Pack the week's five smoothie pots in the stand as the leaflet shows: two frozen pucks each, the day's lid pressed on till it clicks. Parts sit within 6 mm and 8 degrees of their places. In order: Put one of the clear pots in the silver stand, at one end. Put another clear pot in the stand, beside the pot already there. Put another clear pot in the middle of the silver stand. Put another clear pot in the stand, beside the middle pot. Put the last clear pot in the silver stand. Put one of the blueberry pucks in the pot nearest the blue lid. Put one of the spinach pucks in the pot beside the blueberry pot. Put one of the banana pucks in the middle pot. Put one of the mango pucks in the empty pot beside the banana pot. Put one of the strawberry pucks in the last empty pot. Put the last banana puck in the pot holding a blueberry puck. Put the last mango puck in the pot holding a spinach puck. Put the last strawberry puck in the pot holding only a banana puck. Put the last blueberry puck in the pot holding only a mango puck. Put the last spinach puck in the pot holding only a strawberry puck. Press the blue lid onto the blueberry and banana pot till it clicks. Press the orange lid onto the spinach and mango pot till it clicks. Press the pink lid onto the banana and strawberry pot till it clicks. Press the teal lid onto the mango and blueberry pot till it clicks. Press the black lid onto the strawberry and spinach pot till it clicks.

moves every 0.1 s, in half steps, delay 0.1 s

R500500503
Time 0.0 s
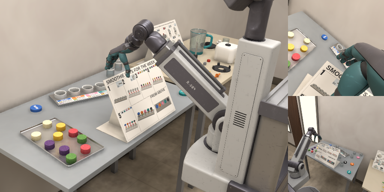C526 R483648610500600500419500559093t515490622i521603619m504605623r487605619l472601598e526613592

R506498515
R515494536500502500500
R522492560
R530494580498504499500
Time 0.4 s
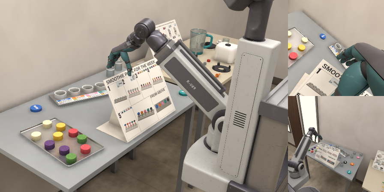C526 R485647615500600500419500559093t515490622i521603619m504605623r487605619l472601598e527613594

R535494589
R538490592500504500500
R542490590
R543492586501504498500
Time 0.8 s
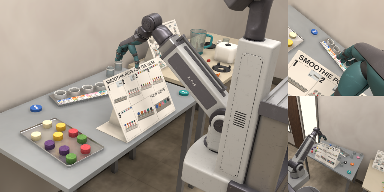C526 R493645634500600499421500561093t515490622i521603619m504605623r487605619l472601598e532611609

R547494584501506498500
R552494585501506498500
R554494585500506500500
R554494585
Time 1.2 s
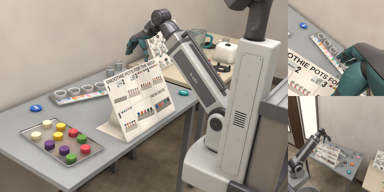C526 R504643652500600499423501564093t515490622i521603619m504605623r487605619l472601598e540609623

R557496581503504500500
R558496580503506500500
R559498576501506498500
R562502573501506498500
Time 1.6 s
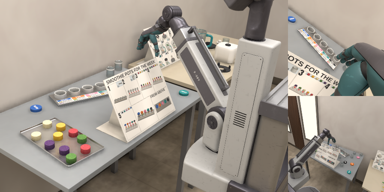C526 R516642669499600499425500566093t515490622i521603619m504605623r487605619l472601598e550608636

R566502571
R570498572501504498500
R570498569501506498500
R571502565
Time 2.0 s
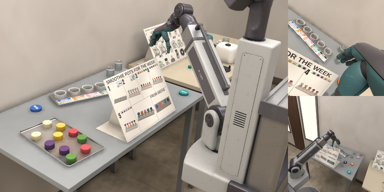C526 R531642684499600499427500569093t515490622i521603619m504605623r487605619l472601598e561608649

R572504563501504498500
R572504560501504498500
R575506557501504498500
R581506552500504497500
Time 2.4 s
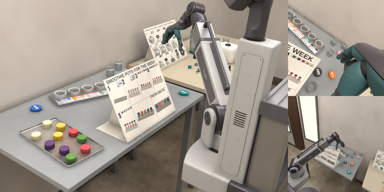C526 R548643697499600500429500571093t515490622i521603619m504605623r487605619l472601598e573607660

R584504549500504497500
R582502548500504500500
R581504549501504498500
R581504552501504498500
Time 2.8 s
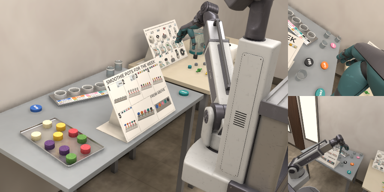C526 R566644708499600499431500573093t515490622i521603619m504605623r487605619l472601598e588608669

R569502545
R545502530
R520502514500502497500
R505500504
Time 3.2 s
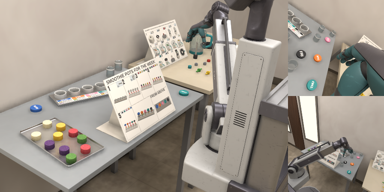C526 R580644716499600499432500574093t515490622i521603619m504605623r487605619l472601598e600607677

R499500502
hold
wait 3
R493500502
hold
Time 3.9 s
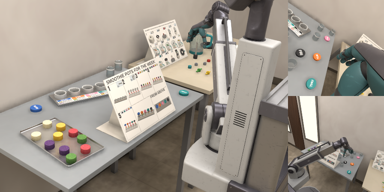C526 R580644716500600500433501574093t515490622i521603619m504605623r487605619l472601598e600607678

hold
hold
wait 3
R497502500e500498497
Re500498497
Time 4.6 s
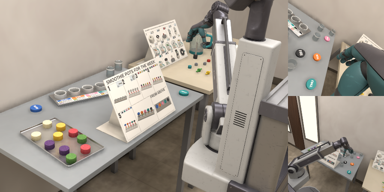C526 R579644717500600499433501574093t515490622i521603619m504605623r487605619l472601598e600607678

Re503496497
Re501498498
Re501496498
Re500496497
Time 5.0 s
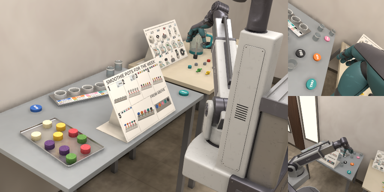C526 R579645716500600499433501574093t515490622i521603619m504605623r487605619l472601598e600607677

Re501496498
Re501496498
Re501494498
Re501496498
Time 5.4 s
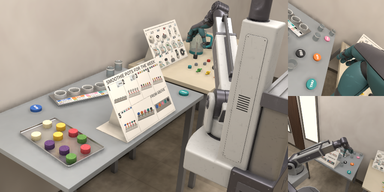C526 R579645716500600499433501574093t515490622i521603619m504605623r487605619l472601598e600606677

Re500494497
Re503494497
Re500494497
Re500494497
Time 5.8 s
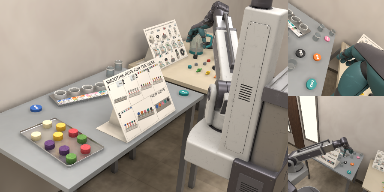C526 R579645716500600499433501574093t515490622i521603619m504605623r487605619l472601598e600604676

Re500494497
Re503494497
R499498502e501494498
Re501494498
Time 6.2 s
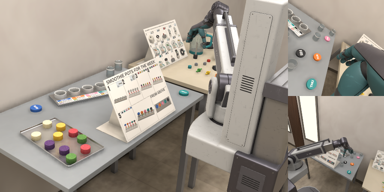C526 R580645716500600499433501574093t515490622i521603619m504605623r487605619l472601598e600603675

Re501496498
hold
hold
hold
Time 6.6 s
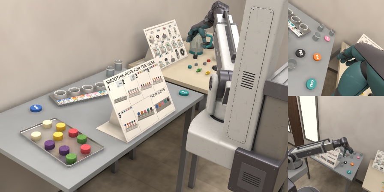C526 R580645716500600499433501574093t515490622i521603619m504605623r487605619l472601598e600602675

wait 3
Rr500498501
Ri501500500m501500500r500479503l500492504
Ri502500500m502500500r500454495l502470507
Rr503435471l507443493
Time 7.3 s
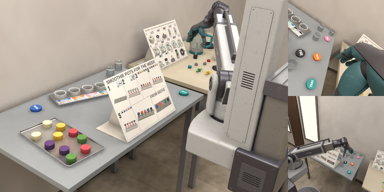C526 R580644717500600499433501574093t515490622i521603619m504605623r487601621l472600599e600602675

Ri502500500r504449461l510441473
Rl508462470
Rr501492484l505485476
Rr500498496l502497493
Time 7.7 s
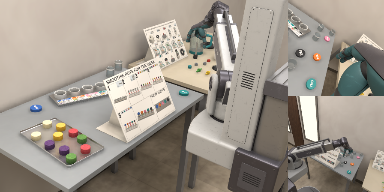C526 R580644717500600500433501574093t515490622i524603619m506605623r491535588l480536583e600602675

R494504501500498500500t500502500i500499501m500498500r500497493l501498494
R482516500500494500500t500505500i500496501m500495500
R469534500500488500500t500505500
R456552500500480500500t500505500m500495500r500500498
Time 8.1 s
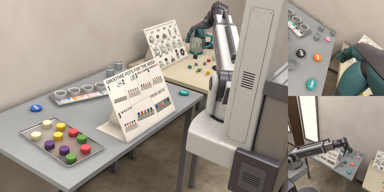C526 R578646716500600500431500573093t515492622i524602620m506603623r491532580l482532572e599604675

R446566499500474500500t500505500m500495500
R442574501500472500500t500505500i500498501m500495500
R441576502502474501500t500501500i500495502m501500500
R441574503502474501500t500502500i500496501m501498500
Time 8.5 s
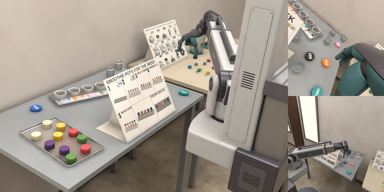C526 R568659716501600500420501559085t515498622i524599620m506597623r491532578l482532570e593615679

R439572501502472501500
R445570501500472500500t500501500i500499500m500498500
R448572500499474502500
R452576499500482500500
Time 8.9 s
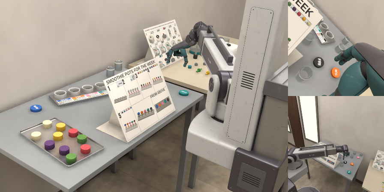C526 R555676716500600500409500542080t515500622i524595622m507595623r491532578l482532570e585628684

R454580496502488501500
R458582491502490501500
R465578489500492500500
R475558492500494500500
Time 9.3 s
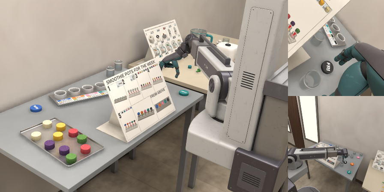C526 R546693715500600500405500531080t515500622i524594622m507595623r491532578l482532570e577642686

R484536497500496500500
R492516501
hold
hold
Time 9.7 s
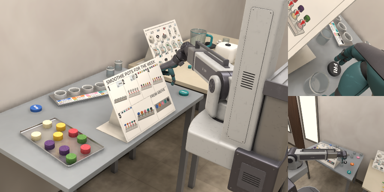C526 R542702714500600500404500528080t515500622i524594622m507595623r491532578l482532570e574650686

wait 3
R500500500
hold
hold
R499502502
R498508499
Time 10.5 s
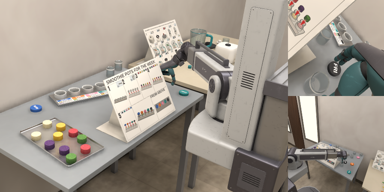C526 R542702714500600500404500528080t515500622i524594622m507595623r491532578l482532570e575650686

R498516496
R499526494
R501532496500498500500
R500534497
